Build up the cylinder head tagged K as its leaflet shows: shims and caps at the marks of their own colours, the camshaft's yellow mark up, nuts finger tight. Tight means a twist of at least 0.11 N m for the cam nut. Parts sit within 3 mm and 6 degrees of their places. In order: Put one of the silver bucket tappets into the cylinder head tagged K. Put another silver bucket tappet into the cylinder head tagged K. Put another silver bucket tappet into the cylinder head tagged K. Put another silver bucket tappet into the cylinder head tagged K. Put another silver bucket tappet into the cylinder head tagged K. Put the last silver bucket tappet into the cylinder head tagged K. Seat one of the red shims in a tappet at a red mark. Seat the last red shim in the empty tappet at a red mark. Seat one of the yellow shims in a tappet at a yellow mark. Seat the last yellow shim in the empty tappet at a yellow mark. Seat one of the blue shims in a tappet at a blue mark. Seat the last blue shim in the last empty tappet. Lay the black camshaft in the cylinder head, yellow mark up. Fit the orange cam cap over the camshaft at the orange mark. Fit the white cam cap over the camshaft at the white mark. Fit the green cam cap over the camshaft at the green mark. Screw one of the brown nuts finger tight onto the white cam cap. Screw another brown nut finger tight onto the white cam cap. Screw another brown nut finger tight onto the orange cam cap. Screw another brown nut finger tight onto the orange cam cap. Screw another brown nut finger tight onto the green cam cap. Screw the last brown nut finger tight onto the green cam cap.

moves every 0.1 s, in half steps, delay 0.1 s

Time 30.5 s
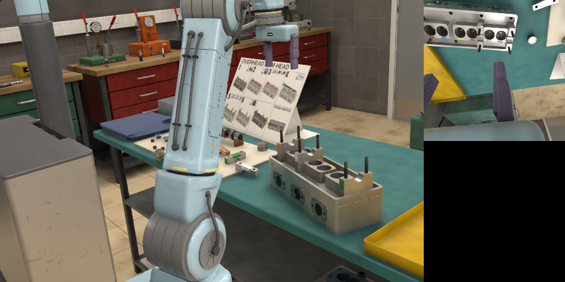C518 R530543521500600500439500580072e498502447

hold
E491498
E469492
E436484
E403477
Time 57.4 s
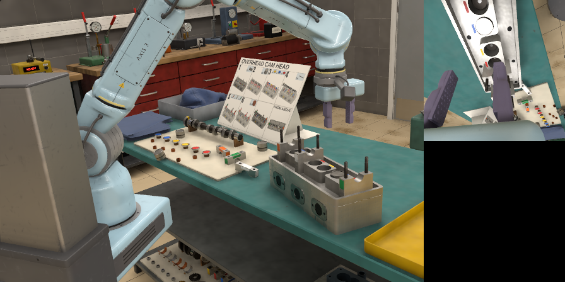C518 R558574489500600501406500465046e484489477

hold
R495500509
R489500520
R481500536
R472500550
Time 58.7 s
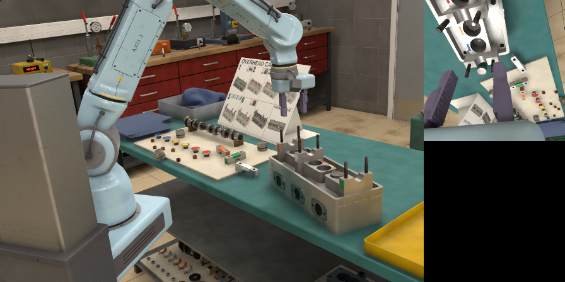C518 R535576529500600500406500466046e474483494

R449506590
R448506592
R446508590
R445508589
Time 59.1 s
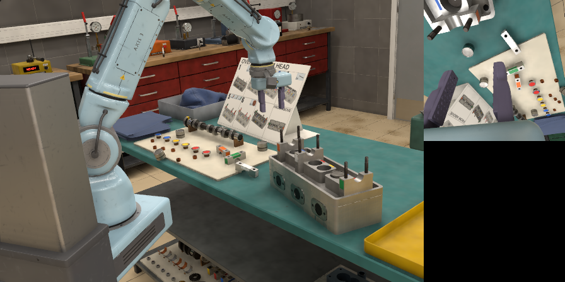C518 R523577549500600500406500466046e471483503

R446510588
R446512588
R443514588
R446514585
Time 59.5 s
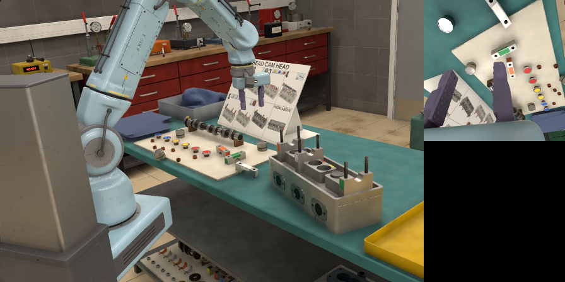C518 R511580568500600500406500466046e469485513

R444516583
R444518583
R443516585
R443516585
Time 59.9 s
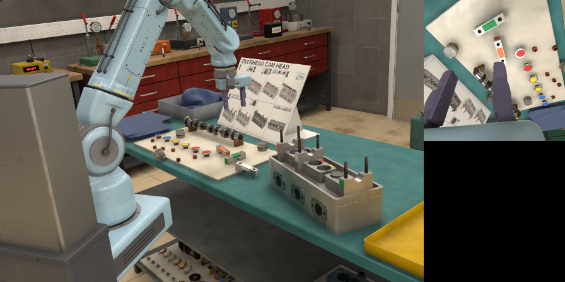C518 R499583586500600500406500466046e467489525

R443518585
R443520582
R443520585
R441518587
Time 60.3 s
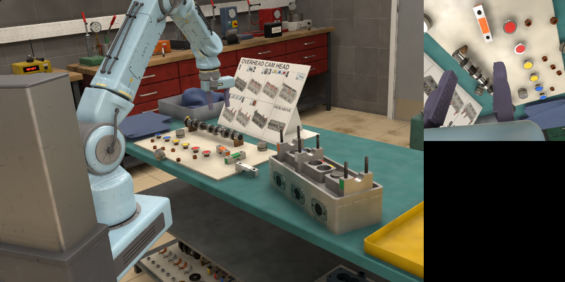C518 R487588605500600500406500466046e464496538

R441518587
R443520588
R446520585
R446518585
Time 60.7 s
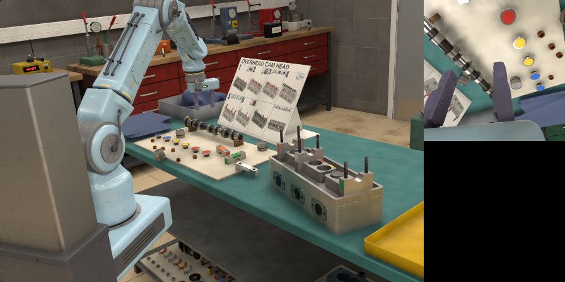C518 R474592624500600500406500466046e459506552

R444518583
R440520588
R441522587
R443524585
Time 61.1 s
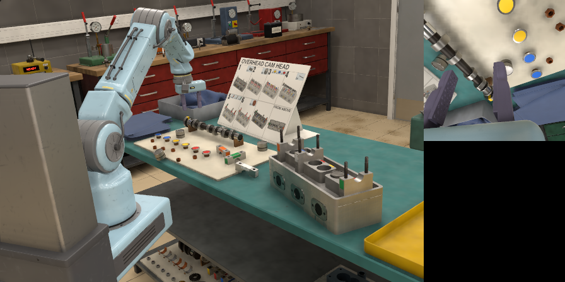C518 R462596642500600500406500466046e451520565

R450536576
R454552571
R467558556
R478558539
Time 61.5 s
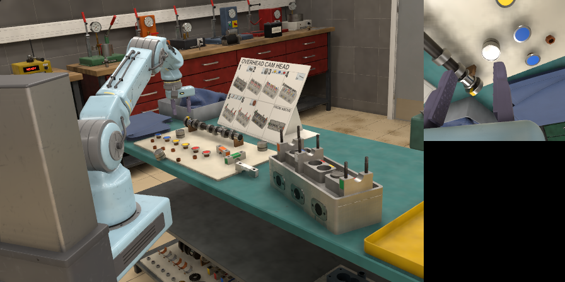C518 R453604656500600500406500466046e445535575

R490548525
R496538515
R499522507
R500510503
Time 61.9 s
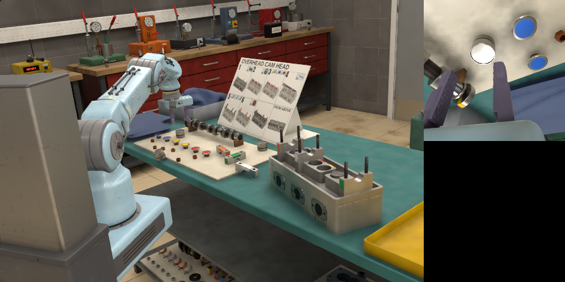C518 R450614661500600500406500466046e441552580

hold
hold
R498502499
R498508499
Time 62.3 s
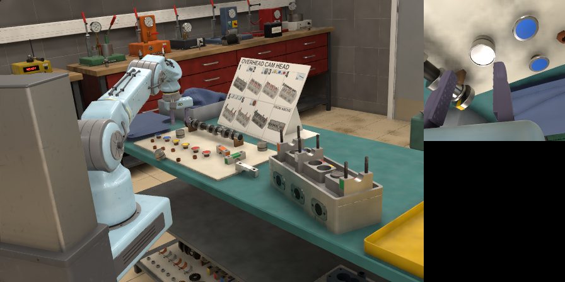C518 R450614661500600500406500466046e441552580

R498514499
R498520499
R498526499
R498530499
